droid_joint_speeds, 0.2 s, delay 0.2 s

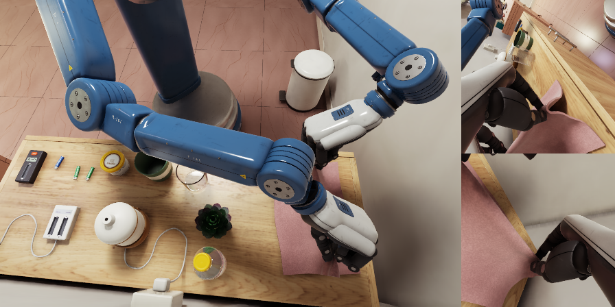R joints 57 23 -46 66 36 -55 -28, 1022 -224 90, 39 -36 -84, 68 74 0, 0, tips 22 65 175, 22 87 178, 10 63 90, -14 59 80, -31 59 72. L joints 61 3 -40 51 78 -90 -108, 855 -75 92, 28 -27 -92, 69 73 0, 0, tips 20 -59 177, 22 -81 179, 9 -63 89, -14 -60 79, -31 -59 72. Torso joints 376. Camera 916 -390 671, -36 25 -90, 65 76 -4

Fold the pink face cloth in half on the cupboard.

[0.28, -0.29, -0.03, -0.35, -0.08, -0.10, 0.04, 1.00, 0.000, 0.000, 0.000, 0.000, 0.000, 0.000, 0.000, 0.000, 0.000, 0.000, 0.000, 0.000, 0.000, 0.000, 0.000, 0.31, 0.01, 0.08, -0.44, 0.07, -0.22, -0.29, 1.00, 0.000, 0.007, 0.001, 0.000, -0.007, 0.001, 0.000, 0.000, 0.000, 0.000, 0.000, 0.000, 0.000, 0.000, 0.000, 0.000]
